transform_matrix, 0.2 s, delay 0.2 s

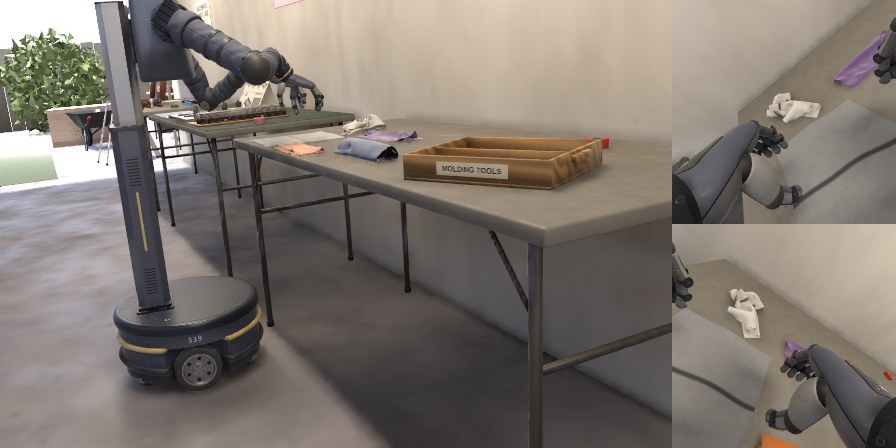R 501 -106 918, 9 7 -99, 100 0 9, 57, tips 15 10 124, 21 83 125, 4 83 126, -13 83 121, -27 86 109. L 500 104 918, 9 -8 -99, -100 0 -9, 57, tips 15 -11 125, 21 -83 126, 4 -83 126, -13 -83 122, -28 -86 109. Base. Camera -73 -2357 1086, 27 93 -25, 95 -29 -8
right matrix: -0.005 0.996 0.088 0.501 0.997 -0.001 0.072 -0.106 0.072 0.088 -0.993 0.918; gripper: 0.057; thumb: 0.015 0.010 0.124; index: 0.021 0.083 0.125; middle: 0.004 0.083 0.126; ring: -0.013 0.083 0.121; little: -0.027 0.086 0.109
left matrix: -0.008 -0.996 0.087 0.500 -0.997 0.001 -0.076 0.104 0.075 -0.087 -0.993 0.918; gripper: 0.057; thumb: 0.015 -0.011 0.125; index: 0.021 -0.083 0.126; middle: 0.004 -0.083 0.126; ring: -0.013 -0.083 0.122; little: -0.028 -0.086 0.109
base: 0.000 0.000 0.000

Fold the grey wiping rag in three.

right matrix: 0.004 0.996 0.089 0.500 0.997 -0.010 0.071 -0.108 0.072 0.088 -0.993 0.918; gripper: 0.058; middle: 0.004 0.082 0.126; ring: -0.013 0.084 0.122
left matrix: -0.007 -0.996 0.087 0.500 -0.997 0.001 -0.074 0.102 0.074 -0.087 -0.993 0.918; index: 0.021 -0.082 0.126; middle: 0.004 -0.082 0.126
base: 0.000 0.000 0.060
